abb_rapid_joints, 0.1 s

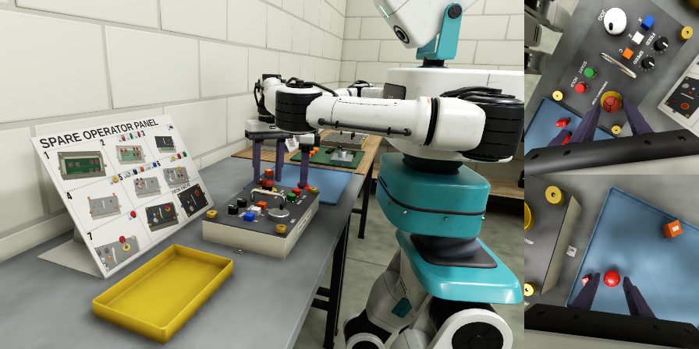R joints 83 78 -89 131 -94 87 -126, 327 -310 42, 0 0 -100, 0 -100 0, 54. L joints 91 -11 -85 67 89 -95 -166, 432 -126 100, 0 0 -100, 90 44 0, 54. Torso joints 355. Base. Camera 336 829 407, 11 -95 -30, -99 -13 3
T_ROB_R: MoveAbsJ [83.4,77.8,-89.2,131.4,-94.4,86.8,-126.3], vmax, fine, tool0;
T_ROB_R: g_MoveTo 54.0;
T_ROB_L: MoveAbsJ [90.7,-10.9,-84.9,67.1,88.8,-94.7,-165.8], vmax, fine, tool0;
T_ROB_L: g_MoveTo 54.0;
Set_torso [354.6];
Set_base [0.0,0.0,0.0];

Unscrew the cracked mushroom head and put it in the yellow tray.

T_ROB_R: MoveAbsJ [81.6,77.6,-90.1,131.1,-96.6,84.8,-126.3], vmax, fine, tool0;
T_ROB_L: MoveAbsJ [89.5,-10.7,-85.6,67.5,87.9,-93.8,-165.6], vmax, fine, tool0;
Set_base [-0.1,0.0,0.0];
